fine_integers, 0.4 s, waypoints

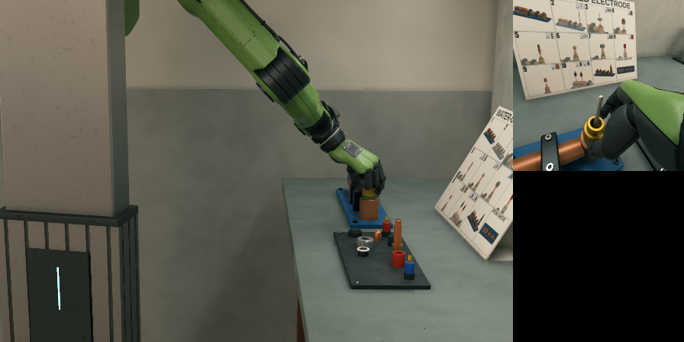R 310 -574 86, 38 -19 -90, -44 -90 0, 18, tips 13 23 124, 16 67 125, 6 43 69, -10 40 61. Base. Camera -1669 -724 560, 95 20 -22, 21 -98 1
31044,-57359,8574,28956,-6742,6466,1764,1295,2270,12382,1618,6742,12465,619,4326,6877,-972,4013,6083,0,0,0

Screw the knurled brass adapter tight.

31239,-57316,8574,21982,-17620,5049,317,1767,3675,12077,1732,5660,12184,620,4326,6494,-972,4113,5721,5,-9,-5
